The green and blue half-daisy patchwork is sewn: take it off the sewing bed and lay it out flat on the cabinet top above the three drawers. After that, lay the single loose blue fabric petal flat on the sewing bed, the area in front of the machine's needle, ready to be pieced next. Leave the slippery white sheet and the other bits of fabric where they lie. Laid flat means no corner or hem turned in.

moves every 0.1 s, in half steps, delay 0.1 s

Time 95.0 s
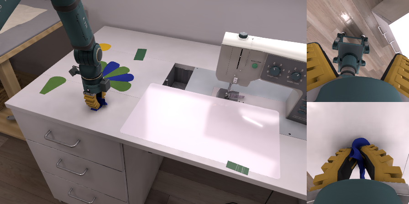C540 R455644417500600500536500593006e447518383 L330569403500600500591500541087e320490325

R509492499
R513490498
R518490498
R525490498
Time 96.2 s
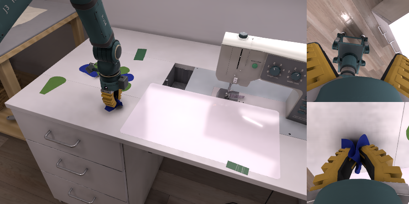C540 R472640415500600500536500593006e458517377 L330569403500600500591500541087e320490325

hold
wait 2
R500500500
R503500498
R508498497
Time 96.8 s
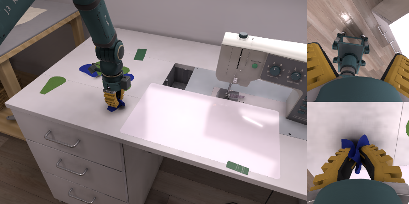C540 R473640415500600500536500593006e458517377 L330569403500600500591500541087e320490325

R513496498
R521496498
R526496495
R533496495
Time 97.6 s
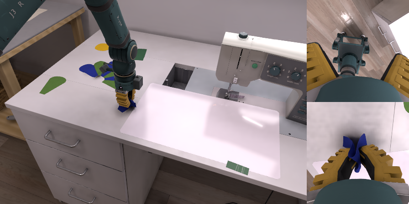C540 R484638413500600500536500593006e464518373 L330569403500600500591500541087e320490325

R578494487
R584496486
R587500483
R593502485e537528483
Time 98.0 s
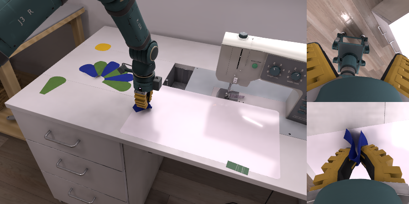C540 R502637410500600500536500593006e475522368 L330569403500600500591500541087e320490325

R596502485
R593502485
R596500482
R593502485
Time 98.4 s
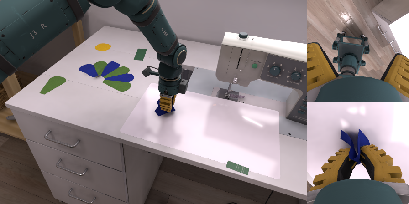C540 R523638407500600500536500593006e483530364 L330569403500600500591500541087e320490325

R589504487
R582504490
R571502492
R562502493
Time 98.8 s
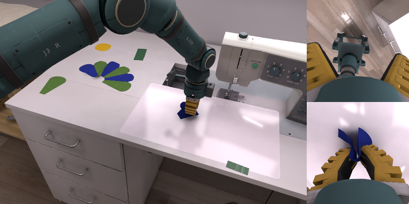C540 R542638404499600500536500593006e490541361 L330569403500600500591500541087e320490325

R554504491
R543506493
R536506496
R528506496
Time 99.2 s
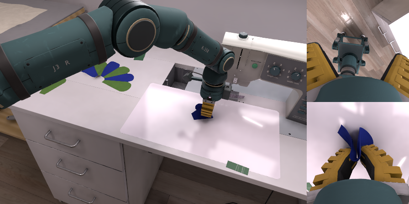C540 R553639402499600500536500593006e493551359 L330569403500600500591500541087e320490325

R523506495
R515506497
R512506500
R508502502
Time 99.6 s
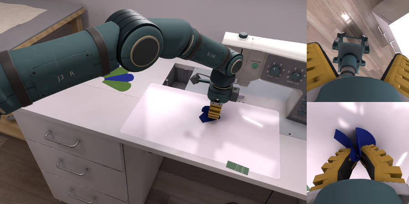C540 R558641401500600500536500593006e495556358 L330569403500600500591500541087e320490325

hold
hold
hold
hold
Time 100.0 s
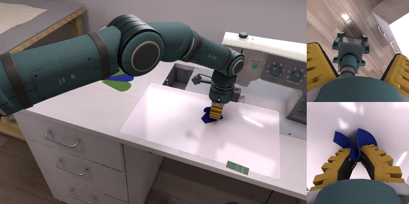C540 R558641401500600500536500593006e495557358 L330569403500600500591500541087e320490325

hold
R500502500500500500508
R502504499500500500516
R502506499
R500506500500500500514
hold
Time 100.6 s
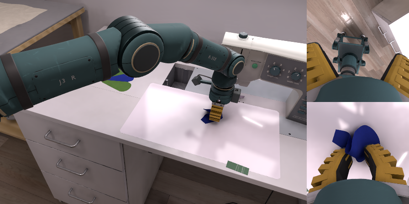C540 R559642401500600500536500593030e495558358 L330569403500600500591500541087e320490325

R498502501500500500507
R500500500
R500498500500500500508
R500494500
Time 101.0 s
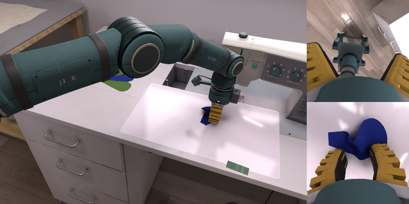C540 R558642401500600500536500593046e495558358 L330569403500600500591500541087e320490325

R500490500500500500505
R500488500
R499488498
R497486499
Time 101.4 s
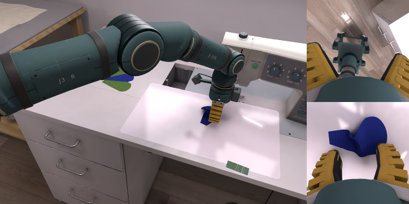C540 R558640401500600500536500593056e495557358 L330569403500600500591500541087e320490325

R500480500
R502478499
R501478497
R502482499
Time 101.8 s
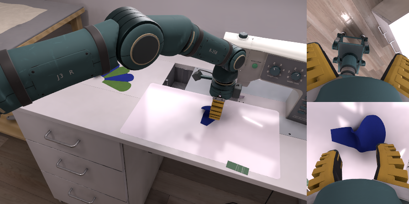C540 R558636401500600500536500593056e495553358 L330569403500600500591500541087e320490325

R503486501
R500494500
R500498500
hold
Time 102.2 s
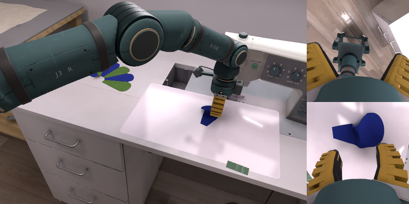C540 R559633401500600500536500593056e494551358 L330569403500600500591500541087e320490325

hold
R495502503500502500484
R489504505500504500500
R483506507500506500500
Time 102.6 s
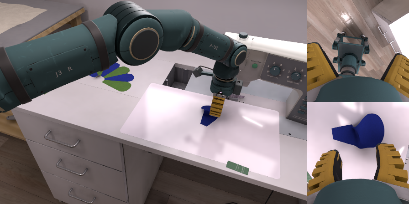C540 R557634402500600500537500593056e494550358 L330569403500600500591500541087e320490325

R481510508500506500500
R481514510500508500500
R482516509500510500500
R487520506500510500500
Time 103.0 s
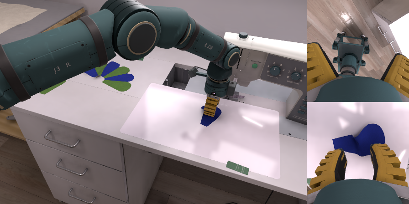C540 R553637404500600500543500590041e493549360 L330569403500600500591500541087e320490325

R493522504500508500500
R497522502500506500500
R498520501
R498518501
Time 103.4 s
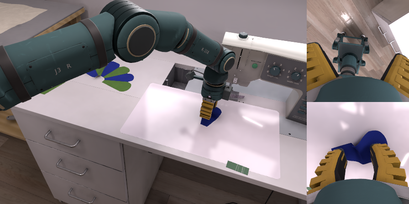C540 R552641404500600500547500588041e493552360 L330569403500600500591500541087e320490325

R498516501
R499514503
R501512502
R500508500
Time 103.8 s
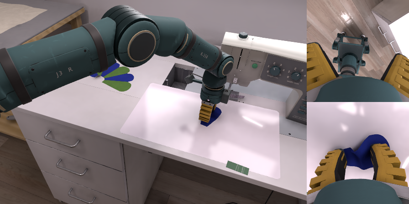C540 R552644404500600500547500588041e493554361 L330569403500600500591500541087e320490325

R499508498500500500504
R502508499
R503508498500500500510
R505508497500498500500
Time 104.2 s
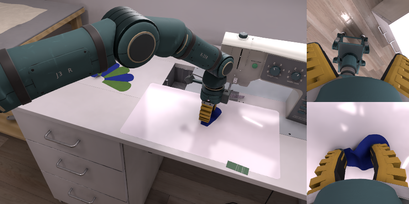C540 R553644404500600500547500588052e493555361 L330569403500600500591500541087e320490325

R507506496500496500505
R508508495500494500500
R510508493500494500500
R510508493500494500500
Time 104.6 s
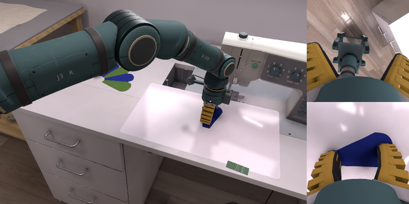C540 R554644404500600500543500590059e493556360 L330569403500600500591500541087e320490325

R512510492500494500500
R510510493500496500500
R510510493500496500503
R508510495500496500500
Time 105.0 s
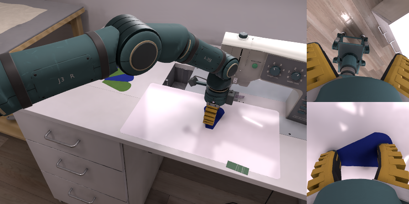C540 R556644403500600500540500592059e494558359 L330569403500600500591500541087e320490325

R505510497
R503510498
hold
R501508497500498500496
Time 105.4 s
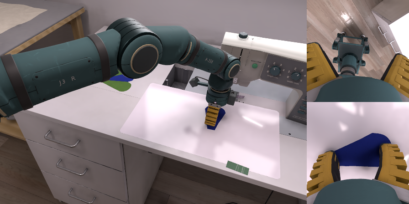C540 R557644403500600500540500592063e494559359 L330569403500600500591500541087e320490325

hold
hold
hold
hold
